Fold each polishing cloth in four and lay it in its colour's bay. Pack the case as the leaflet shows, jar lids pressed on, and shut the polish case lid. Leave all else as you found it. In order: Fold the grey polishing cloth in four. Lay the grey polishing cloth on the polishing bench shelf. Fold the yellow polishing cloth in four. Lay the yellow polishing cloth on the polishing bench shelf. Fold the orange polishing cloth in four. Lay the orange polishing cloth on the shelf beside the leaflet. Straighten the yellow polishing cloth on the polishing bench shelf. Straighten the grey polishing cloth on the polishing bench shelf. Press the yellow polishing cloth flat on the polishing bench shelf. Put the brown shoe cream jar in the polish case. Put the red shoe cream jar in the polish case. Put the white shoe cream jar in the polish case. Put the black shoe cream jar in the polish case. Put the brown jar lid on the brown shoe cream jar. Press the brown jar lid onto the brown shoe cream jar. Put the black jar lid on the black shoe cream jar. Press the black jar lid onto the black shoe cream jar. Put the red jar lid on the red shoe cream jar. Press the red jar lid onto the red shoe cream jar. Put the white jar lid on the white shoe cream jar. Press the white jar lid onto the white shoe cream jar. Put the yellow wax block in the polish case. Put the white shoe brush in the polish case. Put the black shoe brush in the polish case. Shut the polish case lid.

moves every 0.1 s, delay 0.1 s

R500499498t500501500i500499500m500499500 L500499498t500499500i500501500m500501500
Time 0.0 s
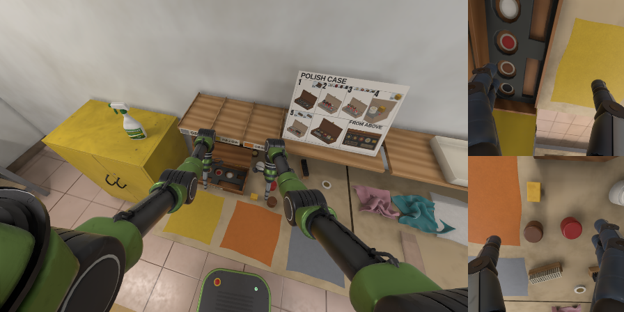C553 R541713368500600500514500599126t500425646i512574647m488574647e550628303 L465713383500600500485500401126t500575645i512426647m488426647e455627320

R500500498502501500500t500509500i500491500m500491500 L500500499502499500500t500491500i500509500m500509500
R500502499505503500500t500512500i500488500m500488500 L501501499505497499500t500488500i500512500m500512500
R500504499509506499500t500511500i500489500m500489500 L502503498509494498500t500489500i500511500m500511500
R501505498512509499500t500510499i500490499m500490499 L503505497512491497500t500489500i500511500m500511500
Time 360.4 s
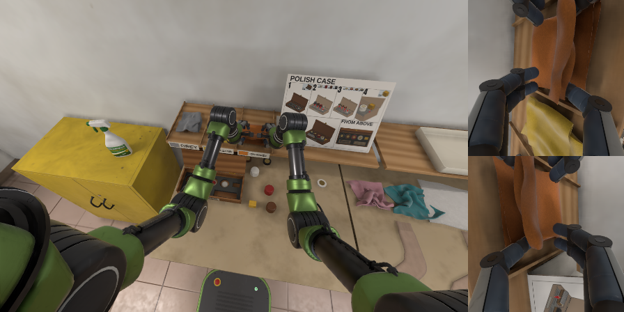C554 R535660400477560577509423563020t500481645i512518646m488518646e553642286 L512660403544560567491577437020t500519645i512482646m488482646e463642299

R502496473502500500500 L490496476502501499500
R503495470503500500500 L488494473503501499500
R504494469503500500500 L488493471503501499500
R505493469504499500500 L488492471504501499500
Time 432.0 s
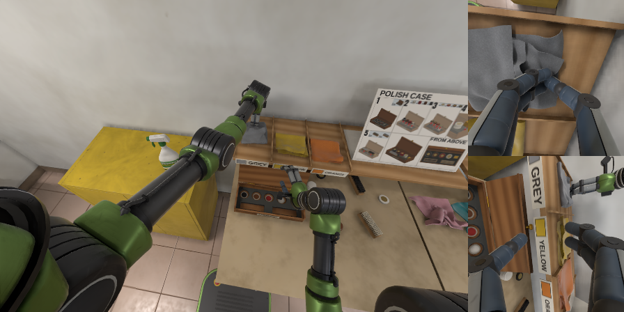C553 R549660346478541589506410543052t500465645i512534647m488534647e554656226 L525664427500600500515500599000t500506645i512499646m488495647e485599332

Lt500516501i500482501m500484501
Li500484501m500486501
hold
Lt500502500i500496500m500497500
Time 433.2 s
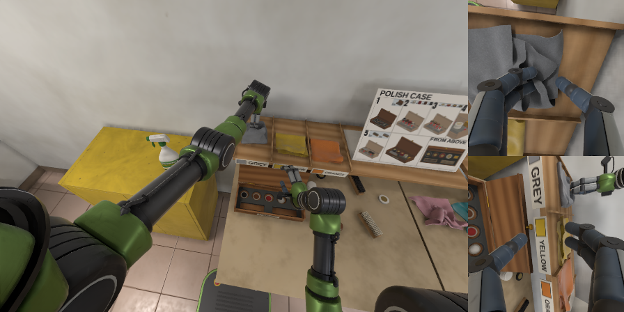C553 R549660346478541589506410543052t500465645i512534647m488534647e554656226 L525663427500600500515500599026t500522645i512479647m488479647e485599332

L498479496500493500500
L498484497
L499491498500497500500
hold
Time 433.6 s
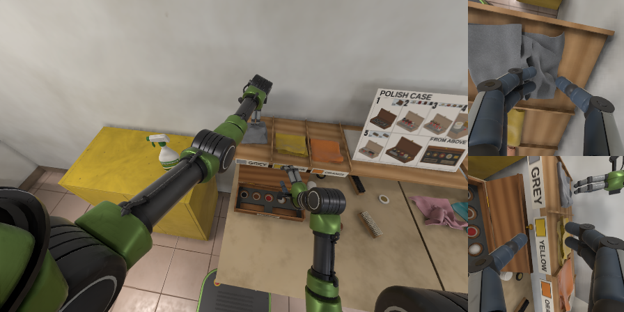C553 R549660346478541589506410543052t500465645i512534647m488534647e554656226 L525657427500600500507500600026t500522645i512479647m488479647e485600331

hold
hold
L499501499502501500500
L500504500503503500500
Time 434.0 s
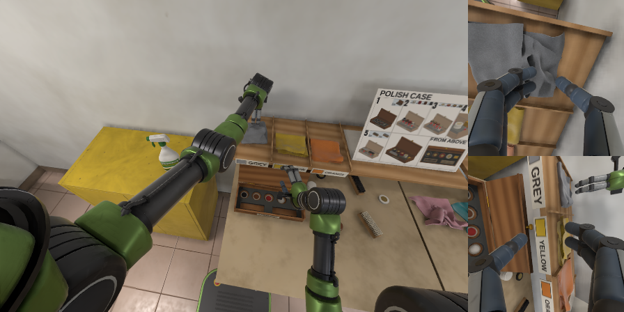C553 R549660346478541589506410543052t500465645i512534647m488534647e554656226 L525656427500600500506500600026t500522645i512479647m488479647e485600331

L501508501504505500500
L502510502504505500500
L502512502504505499500
L501514501504504499500
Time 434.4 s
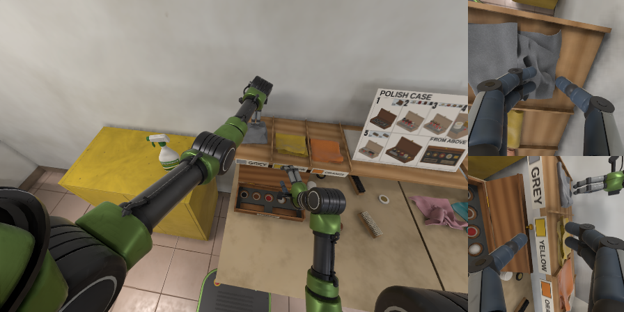C553 R549659346478541589506410543052t500465645i512534647m488534647e554656226 L526659428500600503510497599026t500522645i512479647m488479647e485602331

L501514500503503499500
L500514500502502500500
L500512499
L500509499501501500500
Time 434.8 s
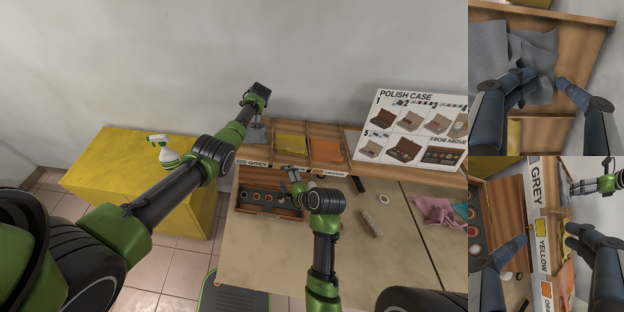C553 R549660346478541589506410543052t500465645i512534647m488534647e554656226 L527664428501600507514493599026t500522645i512479647m488479647e485603330

hold
hold
L498503495
L497503492
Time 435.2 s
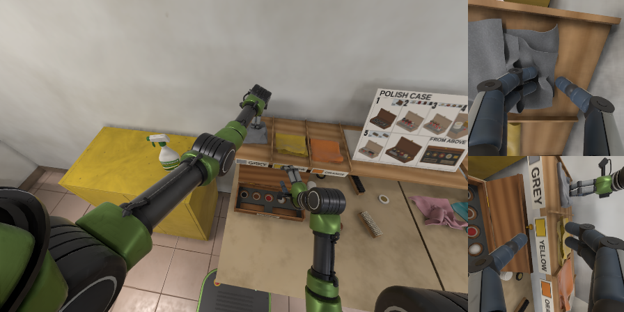C553 R549659346478540589506410543052t500465645i512534647m488534647e554656226 L527665429501600507515493599025t500522645i512480646m488480646e485603331

L497503488
L496503484i500497501m500497501
L496503481m500496501
L496503479m500495501
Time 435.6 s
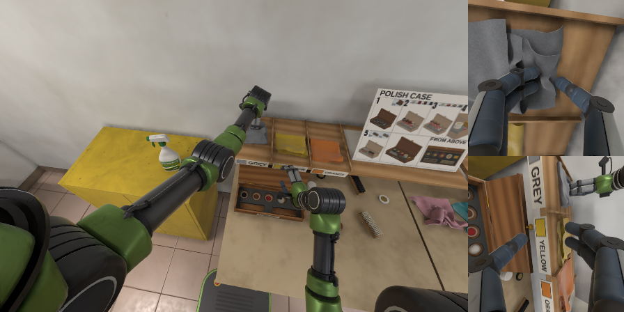C553 R549660346478541589506410543052t500465645i512534647m488534647e554656226 L527665427501600508515492599023t500522645i512481646m488482646e484608327

L496503479i500495502
L497503480m500494502
L497503480i500494502
L497503480
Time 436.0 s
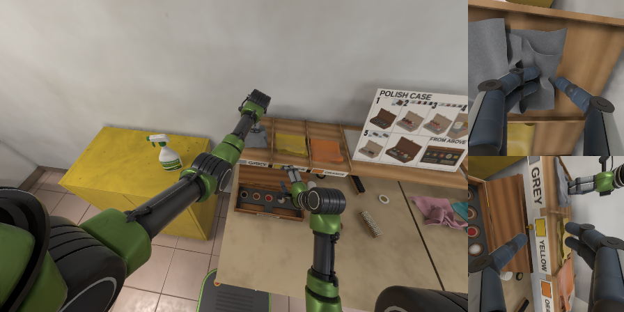C553 R549659346478540589506410543052t500465645i512534647m488534647e554656226 L526665421501600508515492599024t500522645i512481646m488480646e482617323

L496503480i500494502m500495502
L496503480
L496503480i500494502m500495502
L497503479
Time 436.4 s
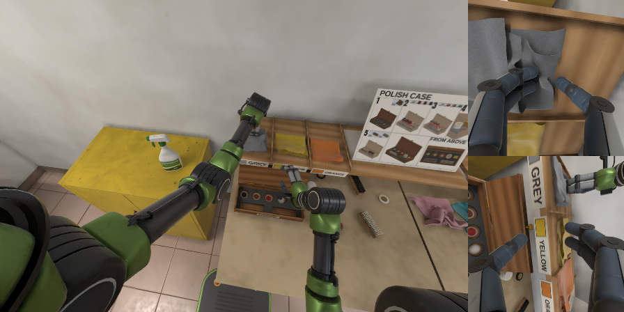C553 R549660346478541589506410543052t500465645i512534647m488534647e554656226 L525665416501600508515492599026t500522645i512479647m488479646e481623318

L497503480
L497503480i500495501
L497503480
L497503480
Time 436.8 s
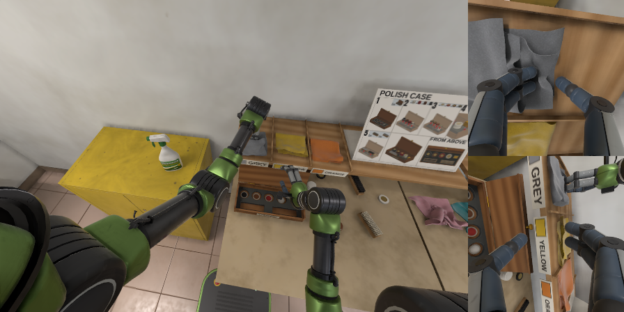C553 R549660347478540589506410543052t500465645i512534647m488534647e554656226 L524665410501600508515492599027t500522645i512478647m488478647e480627314

L497503483
L498503486
L498503491m500496501
Li500497501
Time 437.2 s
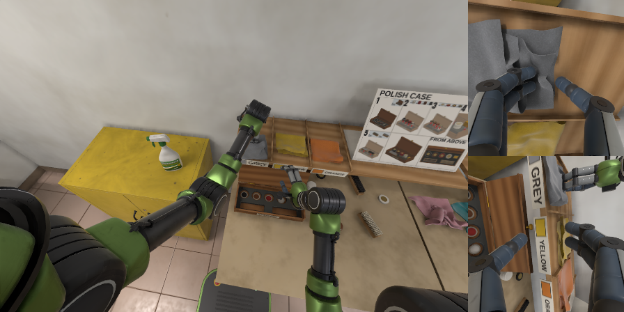C553 R549660347478540589506410543052t500465645i512534647m488534647e554656226 L524665405501600508515492599027t500522645i512477647m488478647e479631311

hold
hold
L498503494i500498501
L498503491
L498502486
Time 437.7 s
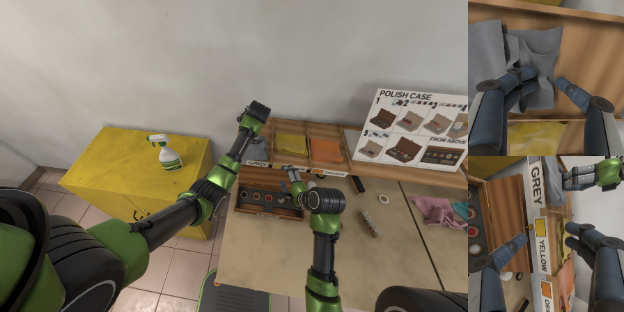C553 R549660347478541589506410543052t500465645i512534647m488534647e554656226 L524665404501600508515492599027t500522645i512478647m488478647e478632310

L497502483
L497502482m500497501
L497502481
L498502481i500498500
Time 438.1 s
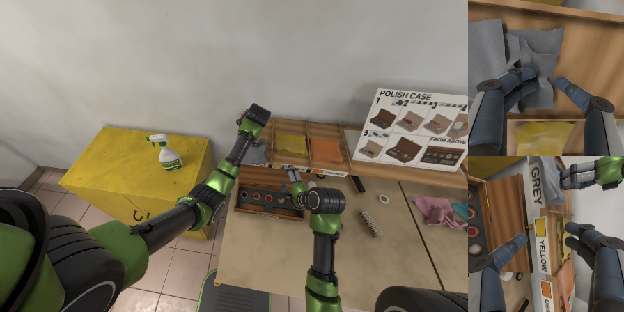C553 R549660347478541589506410543052t500465645i512534647m488534647e554656226 L523665400501600508515492599027t500522645i512478647m488478647e478634307

L498502481
L498502481
L497502481
L496502482
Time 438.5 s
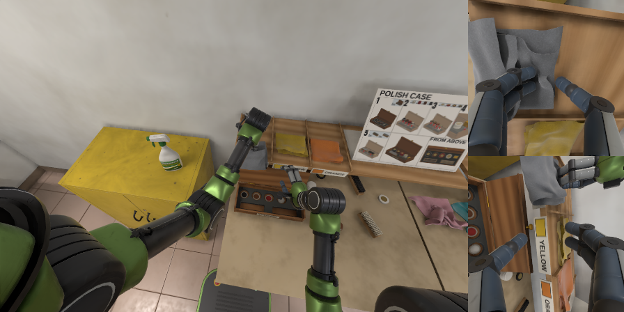C553 R549660347478541589506410543052t500465645i512534647m488534647e554656226 L523665394501600508515492599027t500522645i512478646m488479647e476637303

L496502482i500499501
L496501482
L497501481
L497502481m500497500
